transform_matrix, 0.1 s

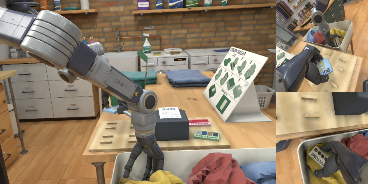R 471 -282 834, -47 -37 -80, 68 42 -60, 75, tips 15 2 124, 21 91 126, 4 92 125, -12 93 121, -27 94 108. L 422 -50 973, -4 -5 -100, -72 69 -1, 50, tips 14 -13 124, 21 -77 125, 4 -78 126, -13 -79 122, -27 -74 109. Base. Camera 413 -914 1283, 11 95 -28, 99 -13 -5
right matrix: -0.561 0.682 -0.469 0.471 0.826 0.423 -0.372 -0.282 -0.055 -0.596 -0.801 0.834; gripper: 0.075; thumb: 0.015 0.002 0.124; index: 0.021 0.091 0.126; middle: 0.004 0.092 0.125; ring: -0.012 0.093 0.121; little: -0.027 0.094 0.108
left matrix: -0.693 -0.720 -0.039 0.422 -0.718 0.694 -0.049 -0.050 0.062 -0.006 -0.998 0.973; gripper: 0.050; thumb: 0.014 -0.013 0.124; index: 0.021 -0.077 0.125; middle: 0.004 -0.078 0.126; ring: -0.013 -0.079 0.122; little: -0.027 -0.074 0.109
base: 0.000 0.000 0.000

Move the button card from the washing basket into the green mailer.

right matrix: -0.561 0.682 -0.470 0.470 0.826 0.423 -0.372 -0.284 -0.055 -0.597 -0.801 0.831; index: 0.021 0.092 0.125; middle: 0.004 0.091 0.125
left matrix: -0.693 -0.720 -0.038 0.422 -0.718 0.694 -0.049 -0.050 0.062 -0.006 -0.998 0.974; gripper: 0.035; thumb: 0.014 -0.031 0.121; index: 0.021 -0.068 0.124; middle: 0.004 -0.072 0.124; ring: -0.013 -0.077 0.122; little: -0.027 -0.075 0.109
